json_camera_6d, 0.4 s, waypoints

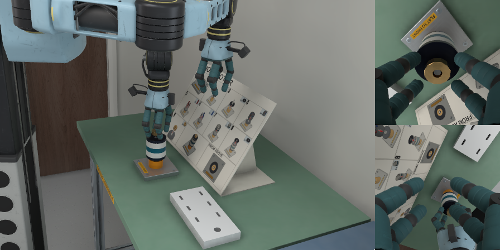R 71 -101 1118, -5 91 42, -60 31 -74, 28, tips 19 -22 131, 19 22 131, -19 22 131, -19 -21 131. L -89 16 1238, -5 90 42, 30 -39 87, 36, tips 19 26 131, 19 -26 131, -19 -25 131, -19 25 131. Base. Camera 677, 5 -91 -42
{"right": {"position": [0.071, -0.101, 1.118], "rotation": [0.802, 0.290, -0.523, -0.595, 0.310, -0.741], "gripper": 0.028, "thumb": [0.019, -0.022, 0.131], "index": [0.019, 0.022, 0.131], "middle": [-0.019, 0.022, 0.131], "ring": [-0.019, -0.021, 0.131]}, "left": {"position": [-0.089, 0.016, 1.238], "rotation": [-0.951, -0.172, 0.256, 0.304, -0.390, 0.869], "gripper": 0.036, "thumb": [0.019, 0.026, 0.131], "index": [0.019, -0.026, 0.131], "middle": [-0.019, -0.025, 0.131], "ring": [-0.019, 0.025, 0.131]}, "base": [0.000, 0.000, 0.000]}

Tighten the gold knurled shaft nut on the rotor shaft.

{"right": {"position": [0.072, -0.100, 1.118], "rotation": [0.802, 0.289, -0.523, -0.595, 0.309, -0.742], "gripper": 0.028, "thumb": [0.019, -0.023, 0.131], "index": [0.019, 0.022, 0.131], "middle": [-0.019, 0.022, 0.131], "ring": [-0.019, -0.022, 0.131]}, "left": {"position": [-0.091, 0.016, 1.239], "rotation": [-0.951, -0.174, 0.255, 0.304, -0.391, 0.869], "gripper": 0.025, "thumb": [0.019, 0.021, 0.131], "index": [0.019, -0.020, 0.130], "middle": [-0.019, -0.021, 0.131], "ring": [-0.019, 0.020, 0.131]}, "base": [0.000, -0.001, 0.000]}
